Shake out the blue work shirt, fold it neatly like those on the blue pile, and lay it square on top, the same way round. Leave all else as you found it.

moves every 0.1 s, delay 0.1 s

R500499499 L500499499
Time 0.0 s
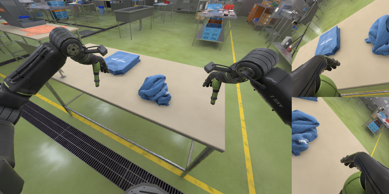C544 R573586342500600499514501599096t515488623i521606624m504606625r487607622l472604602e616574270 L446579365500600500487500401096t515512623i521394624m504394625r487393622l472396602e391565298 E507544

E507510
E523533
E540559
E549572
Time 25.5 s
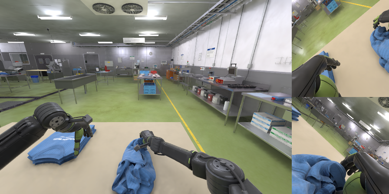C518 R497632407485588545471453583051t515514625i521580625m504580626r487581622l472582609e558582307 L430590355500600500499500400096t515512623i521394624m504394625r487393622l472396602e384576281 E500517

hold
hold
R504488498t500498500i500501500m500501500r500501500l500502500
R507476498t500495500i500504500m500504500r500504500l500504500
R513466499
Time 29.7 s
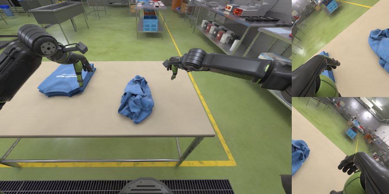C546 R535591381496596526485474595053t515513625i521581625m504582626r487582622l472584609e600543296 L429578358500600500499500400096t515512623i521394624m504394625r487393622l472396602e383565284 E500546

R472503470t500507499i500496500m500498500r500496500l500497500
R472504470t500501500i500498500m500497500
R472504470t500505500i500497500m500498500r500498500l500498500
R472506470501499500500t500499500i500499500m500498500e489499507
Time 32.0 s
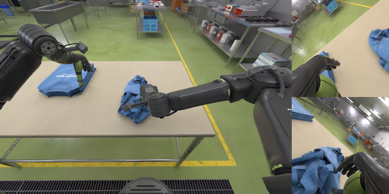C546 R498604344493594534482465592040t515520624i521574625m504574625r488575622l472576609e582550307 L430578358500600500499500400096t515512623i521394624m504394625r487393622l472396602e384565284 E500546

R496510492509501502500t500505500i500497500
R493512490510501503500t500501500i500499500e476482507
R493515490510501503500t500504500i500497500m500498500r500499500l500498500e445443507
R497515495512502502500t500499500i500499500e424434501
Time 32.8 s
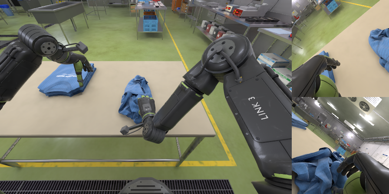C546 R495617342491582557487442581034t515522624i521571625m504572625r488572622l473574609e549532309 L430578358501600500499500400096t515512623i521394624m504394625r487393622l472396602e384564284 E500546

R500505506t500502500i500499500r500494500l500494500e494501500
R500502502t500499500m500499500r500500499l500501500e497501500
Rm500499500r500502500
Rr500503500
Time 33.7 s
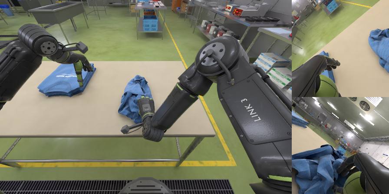C546 R495620344491582557487443581027t515527624i521568625m504570625r488566622l472568610e545533309 L430578358500600500499500400096t515512623i521394624m504394625r487393622l472396602e384565284 E500546

Rt502518494i499490497m500494499l500498500
Rt502519492i499489496m500492498r500497500l500497500
Rt502515493i499490497m500493498r500496500l500496500
Ri500491497m500494498l500496500
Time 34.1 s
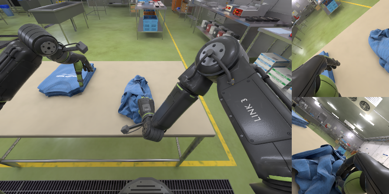C546 R495620344491582557487443581000t517548618i520557622m504562623r488563622l472565610e545533309 L430578358500600500499500400096t515512623i521394624m504394625r487393622l472396602e384565284 E500546

Rt502510496i500489497r500497500l500497500
Ri500488496m500497500r500497500l500497500
Rt502511495i499488496m500497500r500497500l500497500
Rt502512494i499487495m500496500r500497500l500497500
Rt499489507i500500502m500501503r500495500l500494500
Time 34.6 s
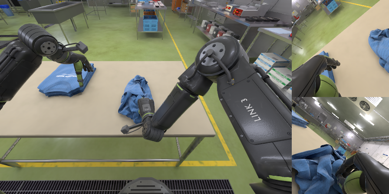C546 R495620344491582557487443581000t516551618i521557624m504556622r488557622l472559610e545533309 L430578358500600500499500400096t515512623i521394624m504394625r487393622l472396602e384565284 E500546

Rm500500503r500495500l501494500
Rt500492505i500497501m500499502r500495500l501494500
R501498499t500500502i500494500m500496501r500494500l501494500
R502495500498500499500t500504500m500495500r500495500e507495500
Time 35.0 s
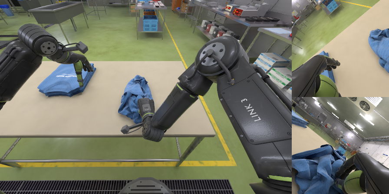C546 R495620344491582557487443581000t515541624i521556626m504555625r488552622l473552610e545533309 L430578358500600500499500400096t515512623i521394624m504394625r487393622l472396602e384565284 E500546

R504490502495500499500t500505500i500494499m500495500e516491499
R507486503492500499500i500493499m500494500e526486498
R509482503490500498500t501508497i499494498m500498499e531483496
R509480504489500498500t502522491i498487495m501494497e533485495
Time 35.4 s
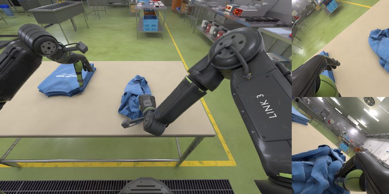C546 R497616345492587549486451586000t515542625i522552626m504550626r488547622l473549610e551529308 L430578358500600500499500400096t515512623i521394624m504394625r487393622l472396602e384565284 E500546

R508480504489500499500t504534484i498482492m501492495e531488494
R505488502t505535483i498482491m501491495e518493496
Rt502500500i501500500m500501500r500504500l500504500e505499499
Rt502497500
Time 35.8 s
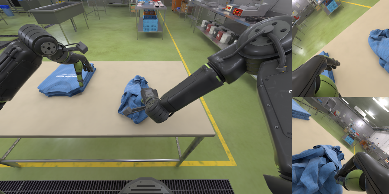C546 R499610346494592538485462591000t513546624i521551626m504550626r488547622l473549610e563524306 L430578358500600500499500400096t515512623i521394624m504394625r487393622l472396602e383565284 E500546

Rt502502499i499496499m500498499r500503500
Rt502508497i499494498
Rm500498499
Rt501502499i500498499m500499499
Rt501501499
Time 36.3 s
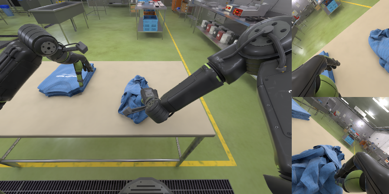C546 R499610346494592538485461591000t514544624i521552626m504550626r488551622l473553610e563524306 L430578358500600500499500400096t515512623i521394624m504394625r487393622l472396602e384565284 E500546

hold
Rt501503499
Rt501504499i500497499
R500498499499501500500
R500496499498504500500e499503501
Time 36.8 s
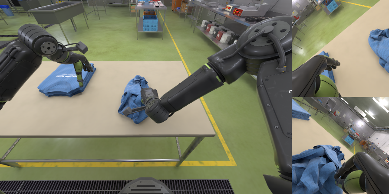C546 R499610346494592538485461591000t514543624i522552626m504550625r488551622l473553610e563524306 L430578358500600500499500400096t515512623i521394624m504394625r487393622l472396602e384565284 E500546

R498493500498508501500i499498499r500501500l500501500e500508503 L501499499
R497492500497512501500t500499499i499501500m500503500r500503500l500503500e498510504
R497492500496514501500t500492500i501507500m500507500r500507500l500505500e494510504
R497491500496514501500t500491500i501509500m500507500r500508500l500505500e496513505
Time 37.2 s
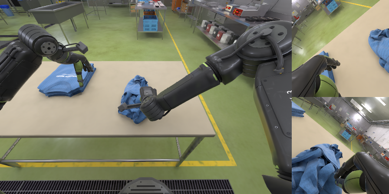C546 R498608347497594535496465594000t514543624i522552626m504551625r488552622l473554610e563527307 L430578358500600500499500400096t515512623i521394624m504394625r487393622l472396602e384565284 E500546

R497491500496513501500t500490500i500509500m500508500r500508500l500508500e494511504
R498492500495513500500i499505500l500506499e489505502
R498492500496514500500t501495500i499504500m500505500r500504500l500506500
R497493500496514501500t501498501i499502500l500504500
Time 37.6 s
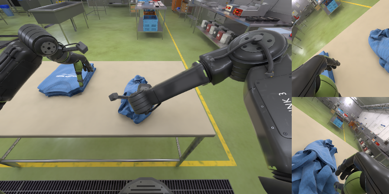C546 R497605347503596528517472594013t514533624i522562626m504560625r488561622l473562609e560530308 L430578358500600500499500400096t515512623i521394624m504394625r487393622l472396602e384564284 E500546

R497494500496514501500t501497501i500503500m500504501r500504500l500505500
R498495500496514501500m500503500
R498496500496513501500t500497500i500503500m500504500r500504500l500504500
R499497500495513501500t500497500
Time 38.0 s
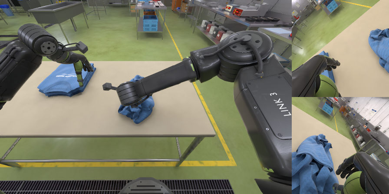C546 R495602347507597521537478590020t515529625i521565626m504564625r488565622l473567609e553531309 L430578358500600500499500400096t515512623i521394624m504394625r487393622l472396602e384564284 E500546

R499497500496514501500t500497500i500503500m500503500r500503500l500503500
R499498501497514502500
R499499501498514503500t500497500i500503500m500502500r500502500l500502500e492515503
R500499500498514503500m500502500e495523505
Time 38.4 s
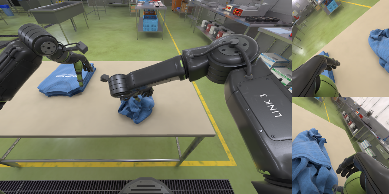C546 R494602347509599513556484582027t515526625i521568626m504568625r488569622l473571609e548533309 L430578358500600500499500400096t515512623i521394624m504394625r487393622l472396602e384564284 E500546

R500499500498514503500t500497500i500502500m500503500r500502500l500502500e494522504
R500499501498514503500m500502500r500502500l500502500e491521503
R500499501498514503500t500498500i500502500m500502500r500503500l500503500
R500499500498513503500
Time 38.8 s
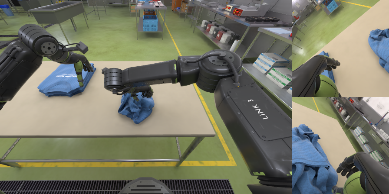C546 R494602347507599508573490568032t515523625i521570626m504571625r487571622l473573609e546542311 L430578358500600500499500400096t515512623i521394624m504394625r487393622l472396602e384565284 E500546

R500499500498513502500t500498500i500503500m500502500r500502500l500502500
R500499500498514502500t500498500i500502500
R500499501498514503500t500497500i500502500m500503500r500502500l500502500
R501499501498514503500m500502500
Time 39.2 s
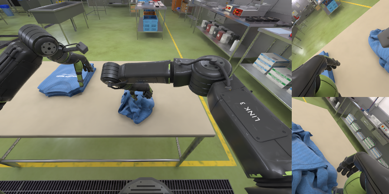C546 R493602348504600504585495552037t515521625i521573626m504573625r487573622l473575609e542545311 L430578358500600500499500400096t515512623i521394624m504394625r487393622l472396602e384565284 E500546

R501499500498513503500i500502500m500502500r500502500l500502500
R501499500499510502500
R501499499499506501500
hold
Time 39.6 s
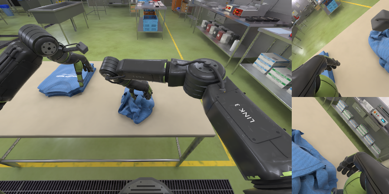C546 R493602348501600500594499534041t514519624i521575626m504575625r487575622l472577609e539547310 L430578358500600500499500400096t515512623i521394624m504394625r487393622l472396602e384565284 E500546

hold
hold
R501501501500502503500t500499500
R501504503499505505500r500501500l500501500
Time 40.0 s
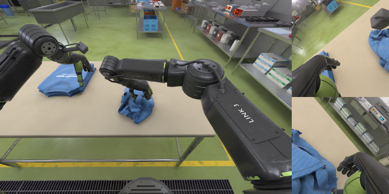C546 R493602348500600500595500532041t514519624i521575626m504575625r487576622l472577609e539547310 L430578358500600500499500400096t515512623i521394624m504394625r487393622l472396602e384565284 E500546

R501510504498508508500
R500514504498509510500t501499500i500501500m500501500l500501500
R501517503498509509500
R501519501499507506500
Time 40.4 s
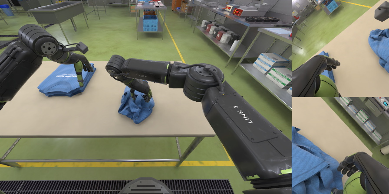C546 R492608350487599498597513520043t515518624i521576626m504576625r487576622l472578609e540551311 L430578358500600500499500400096t515512623i521394624m504394625r487393622l472396602e384565284 E500546

R501523500499503503500
R502524499
R501521499500500501500
R501516499
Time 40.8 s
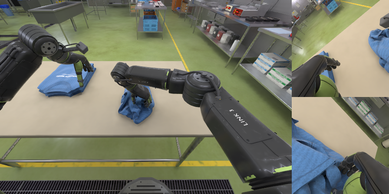C546 R492618351483599497597517516043t515518624i521576626m504576625r487576622l472578609e541556311 L430578358500600500499500400096t515512623i521394624m504394625r487393622l472396602e384565284 E500546

R501508499
hold
hold
Rt500501500i500498500r500495500l500496500
Rt500506499i500496499m500498499r500494500l500494500
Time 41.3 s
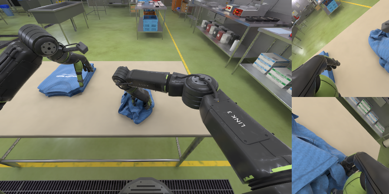C546 R492621351483598497597517516043t515518624i521576626m504576625r487576622l472578609e541559311 L430578358500600500499500400096t515512623i521394624m504394625r487393622l472396602e384565284 E500546

Rt500511498i499494499m500497499
Rt501513498i499493499m500496500r500497500l500497500
Rt501512498i500494499m500496500r500498500l500498500
Rt501513497i500492498m500495499r500497500l500497500
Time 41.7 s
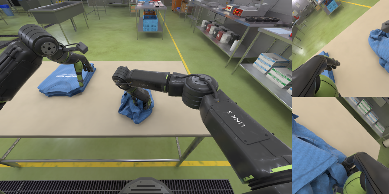C546 R492621351483598497597517516027t516529623i521569625m504573625r487570622l472572609e541559311 L430578358500600500499500400096t515512623i521394624m504394625r487393622l472396602e384565284 E500546

Ri500493499m500495499r500496500l500496500
Rm500496500r500496500l500496500
Rt500505499i500496500m500496500r500496500l500496500
Rt500505499i500496499m500496500r500497500l500496500
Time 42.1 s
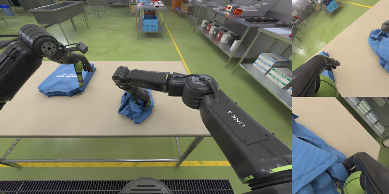C546 R492621351483598497597517516010t517539620i521562624m504567624r487566622l472568609e541559311 L430578358500600500499500400096t515512623i521394624m504394625r487393622l472396602e384565284 E500546

Rt500507498i500494499m500496499r500497500
Rt500507498i500494499m500496499r500497500l500497500
Rt501509497i500493498m500496499r500497500l500497500
Rt501511495i500491497m500495499r500497500
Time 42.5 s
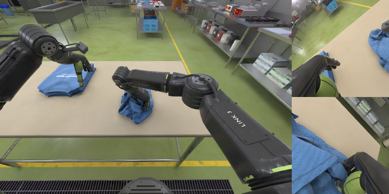C546 R492621351483598497597517516003t516543620i521560624m504562623r487562622l472564609e541559311 L430578358500600500499500400096t515512623i521394624m504394625r487393622l472396602e384565284 E500546

Rt501515494i499489496m500495499r500497500l500497500
Rt502517493i499487496m500495499
Rt502517492r500498500
Rt502518491i500484495m501495499r500498500l501498500
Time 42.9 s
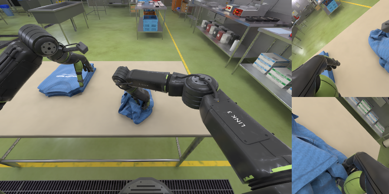C546 R492621351483598497597517516000t516545620i521560625m504559623r487559622l472560609e541559311 L430578358500600500499500400096t515512623i521394624m504394625r487393622l472396602e384565284 E500546

Rt502519491r500497500l501497500
Ri499483494m500495498
Rt502520491m500494498r500498500l500498500
Rt502520490i498482493r500498500l500498500
Rm500494498
Ri499481493m500493498r500498500
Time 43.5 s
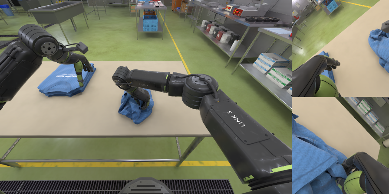C546 R492621351483598497597517516000t516546621i521560625m504557624r487555622l473556609e541559311 L430578358500600500499500400096t515512623i521394624m504394625r487393622l472396602e384565284 E500546

Rl500499500
Rt503521489i498481493m501493497
R504493499501498499500i497481493r500499500l500498500
R509485499501495498500t503522489m501493497e507495502
R515476499501491497500r500499500
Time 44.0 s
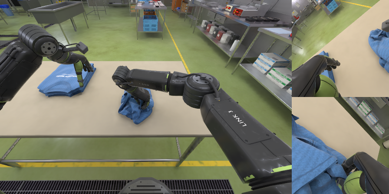C546 R493619351484599497597516518000t516545621i521559626m504556624r487553622l473555609e542558311 L430578358500600500499500400096t515512623i521394624m504394625r487393622l472396602e384565284 E500546

R519469499501487496500i499480492
R522472500501485496500m500493497r500499500e521473502
R523480501502485496500t503523488e521470500
R524485502502485496500l500499500e522472498
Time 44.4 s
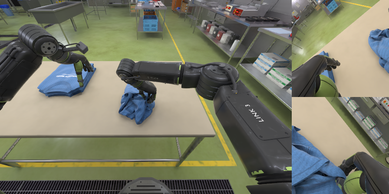C546 R502608351490599497592510537000t516545621i524559626m504556624r487552622l473554609e551550312 L430578358500600500499500400096t515512623i521394624m504394625r487393622l472396602e384565284 E500546

R524488504502485496500e523479497
R524489507502485497500
R524490508502485497500
R523491509503485497500
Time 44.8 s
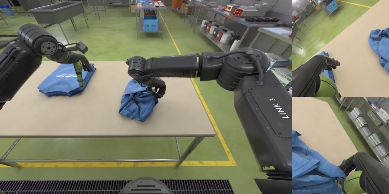C546 R512604354496600498582504558000t516546621i524559626m504556624r487552622l472553609e561540310 L430578358501600500499500400096t515512623i521394624m504394625r487393622l472396602e384564284 E500546

R523493509503485496500
R523494510503486496500
R522495510503486497500
R522497509503485498500
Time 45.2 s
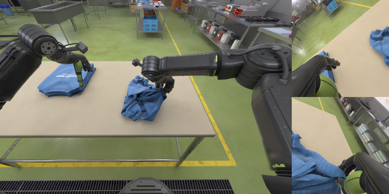C546 R522601358502600502567497574000t516546621i524559626m504556624r487552622l472553609e572537308 L430578358500600500499500400096t515512623i521394624m504394625r487393622l472396602e384565284 E500546

R521499509503485498500e529505492
R520500509503485498500
R520501508503485499500
R520502508503484499500
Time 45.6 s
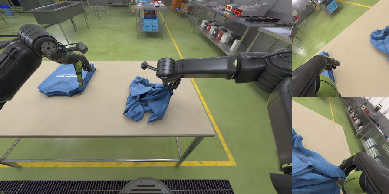C546 R531601363504600507547492588000t516546621i524559626m504556624r487552622l472553609e584538304 L430578358500600500499500400096t515512623i521394624m504394625r487393622l472396602e383565284 E500546

R519504509503485499500
R518505510504485500500
R518506510504485500500r500499500
R518508509503485499500
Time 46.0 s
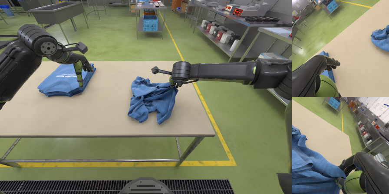C546 R539603368503599513525487596000t516546621i524559626m504556624r487552622l472553609e595540299 L430578358500600500499500400096t515512623i521394624m504394625r487393622l472396602e383565284 E500546

R518509509503485499500
R515508508503487500500
R511506506502490500500
R506503503
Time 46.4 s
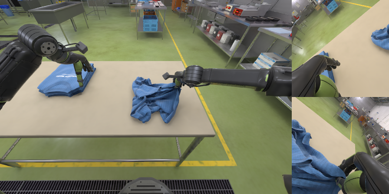C546 R545607372501599517505483599000t516546621i524559626m504556624r487551622l472553609e603543294 L429578358500600500499500400096t515512623i521394624m504394625r487393622l472396602e383565284 E500546

R502501500501498500500
hold
hold
hold
R503503504
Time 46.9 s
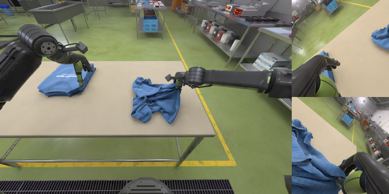C546 R546608372500598518501482598000t516546621i524559626m504556624r487551622l472553609e604544293 L430578358500600500499500400096t515512623i521394624m504394625r487393622l472396602e383565284 E500546

R506509510
R508515516
R510519520
R511521521
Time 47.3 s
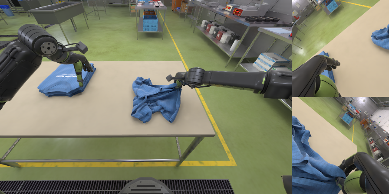C546 R548612377500598517501483598000t516546621i524559626m504556624r487551622l472553609e603546294 L430578358500600500499500400096t515512623i521394624m504394625r487393622l472396602e383565284 E500546

R512521521
R510516517m501493497
R507511511
R503505505
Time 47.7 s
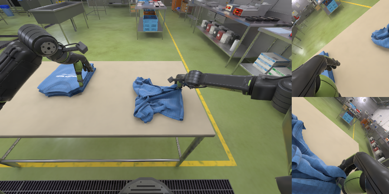C546 R553622386500599517501483599000t516546621i524559626m504556624r487551622l472553609e599551297 L430578358500600500499500400096t515512623i521394624m504394625r487393622l472396602e383565284 E500546

hold
R501499499
hold
hold
hold
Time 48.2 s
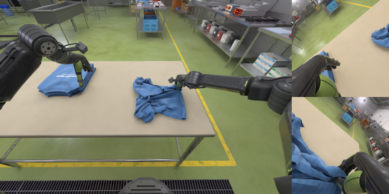C546 R554623387500598518501482598000t516546621i524559626m505556624r487551622l472553609e599553298 L429578358500600500499500400096t515512623i521394624m504394625r487393622l472396602e383565284 E500546

Rt502520490i496482493m500493497r500501500l500501500
Rt500509497i496488496m500497499r500503500l500503500
Rt499491502i497501499m499505501r500507500l500508500
Rt499485503i498504499m499507501r500512500l500511500
Rt499484502i499505499m500508500
Rm500504500l500505500
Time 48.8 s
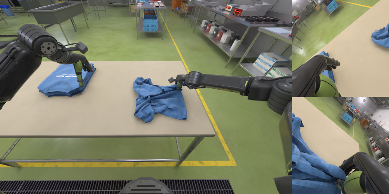C546 R554623387500598518501482598006t515539623i521560625m504560625r487558622l472560609e599553298 L430578358500600500499500400096t515512623i521394624m504394625r487393622l472396602e383565284 E500546

Rt500497500i500501500l500502500
hold
Rt500496500i500505500m500505500r500506500l500506500
Rl500506500
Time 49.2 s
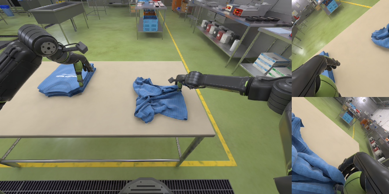C546 R554623387500598518501482598019t515530624i521563625m504564625r487564622l472566609e599553298 L430578358500600500499500400096t515512623i521394624m504394625r487393622l472396602e383565284 E500546

hold
hold
Rt500493500i500506500m500507500r500506500l500507500
Ri500506500m500506500
hold
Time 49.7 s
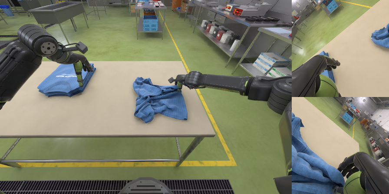C546 R554623387500598518501482598031t515524624i521570625m504570625r487571622l472573609e599553298 L430578358500600500499500400096t515512623i521394624m504394625r487393622l472396602e383565284 E500546

hold
Rt501496500i500504500m500503500r500504500l500503500
Ri500503500m500503500
hold
